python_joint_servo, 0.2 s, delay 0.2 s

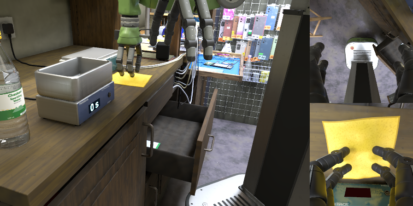R joints 24 -9 17 86 142 116 67, 393 -339 781, 0 0 -100, 65 76 0, 39, tips 18 -27 146, 18 27 147, -18 27 147, -18 -27 147. L joints -27 -16 58 69 123 144 -120, 430 20 935, 0 0 -100, 0 -100 0, 126, tips 18 74 147, 18 -74 147, -18 -74 147, -18 74 147. Torso joints 787. Camera 693 441 1022, -42 -81 -40, -90 44 5
right.servo_j([0.427, -0.153, 0.305, 1.494, 2.473, 2.018, 1.177])
right.gripper.move(0.039)
right.move_thumb(0.018, -0.027, 0.146)
right.move_index(0.018, 0.027, 0.147)
right.move_middle(-0.018, 0.027, 0.147)
right.move_ring(-0.018, -0.027, 0.147)
left.servo_j([-0.470, -0.278, 1.010, 1.206, 2.141, 2.520, -2.101])
left.gripper.move(0.126)
left.move_thumb(0.018, 0.074, 0.147)
left.move_index(0.018, -0.074, 0.147)
left.move_middle(-0.018, -0.074, 0.147)
left.move_ring(-0.018, 0.074, 0.147)
torso.move(0.787)

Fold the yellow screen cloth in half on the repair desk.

right.servo_j([0.424, -0.147, 0.288, 1.481, 2.488, 1.979, 1.199])
right.move_thumb(0.018, -0.028, 0.146)
right.move_index(0.018, 0.028, 0.147)
right.move_middle(-0.018, 0.028, 0.147)
right.move_ring(-0.018, -0.028, 0.147)
